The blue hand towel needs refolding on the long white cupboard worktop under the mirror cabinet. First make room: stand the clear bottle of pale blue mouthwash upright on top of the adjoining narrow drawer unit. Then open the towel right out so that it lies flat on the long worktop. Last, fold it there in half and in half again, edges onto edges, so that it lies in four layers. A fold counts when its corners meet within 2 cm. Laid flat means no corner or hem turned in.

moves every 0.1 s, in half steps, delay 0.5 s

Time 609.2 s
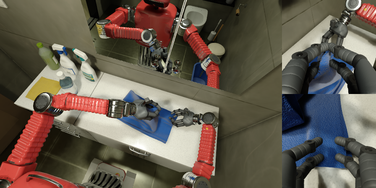C560 R565722335432567531547508588021t518482646i518518647m482520646r482482646e574690241 L530670325580556522527500404000t519504647i518494648m482491648r482507648e404657323

R496498493t500495500i500506500m500509501r500493501
R496498493t500498500i500503500m500506501r500495501
R496498493t500495500i500505500m500508500r500492500
R496498493502500499500t500498500i500502500m500506500
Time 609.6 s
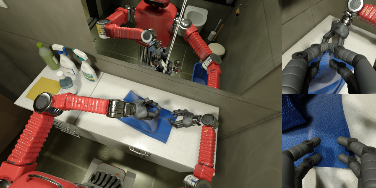C560 R565722333433567532547506588029t518478646i518522647m482526646r482477646e575690238 L530670325580556522527500404000t519504647i518494648m482491648r482507648e404657323

R496498493t500495500i500505500m500508500r500490500
R496498493t500498500i500502500m500506500r500492500
R496498493t500495500i500505500m500509500r500489500
R496498493t500498500i500503500m500506501
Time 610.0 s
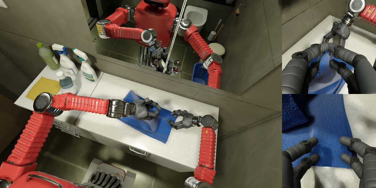C560 R564722332433567532548505588039t518473646i518527647m482531647r482472647e576691236 L530670325580556522527500404000t518504647i518494648m482491648r482507647e404657323

R496498493502500499500t500495500i500506500m500508500r500488500
R496498493t500497500i500503500m500506501r500491501
R496498493t500494500i500505500m500508500r500489501
R497498495t500497500i500503500m500506500r500494500
